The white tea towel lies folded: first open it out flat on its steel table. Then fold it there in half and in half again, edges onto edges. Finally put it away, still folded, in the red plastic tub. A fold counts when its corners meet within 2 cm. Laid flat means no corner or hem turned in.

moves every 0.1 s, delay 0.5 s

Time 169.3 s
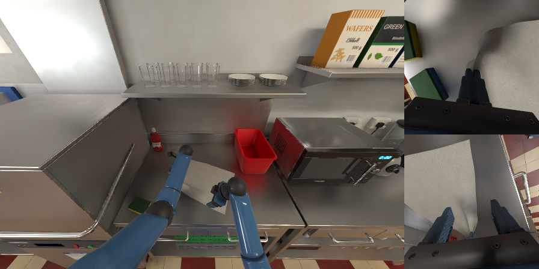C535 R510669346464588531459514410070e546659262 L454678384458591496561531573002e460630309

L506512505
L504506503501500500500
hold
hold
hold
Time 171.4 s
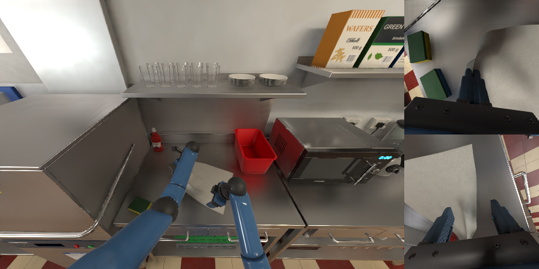C535 R511669346464588531459514410070e547659262 L457669386450587498559535573002e464627311

hold
L493505497497506497500
L486511494493513494500
L482514492492515493500
L483514492493515493500
L484514493493514493500
L485513493493514493500
L486514493494512493500
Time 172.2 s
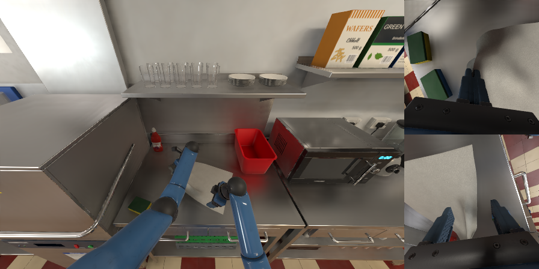C535 R510669346464588530459514410070e546659262 L455670385452588498562536570002e462628310

L486515493496510494500
L487515492497507495500
L489515492498505495500
L489516492499505494500
L490515493499505494512
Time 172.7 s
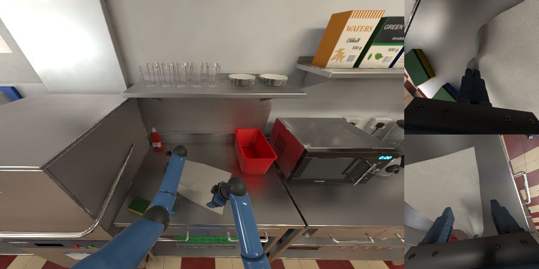C535 R511669346464588531459514410070e547659262 L446677381463593497583534544002e455635305

L493510495
L497503499500501499526
L499501500
hold
L499501500
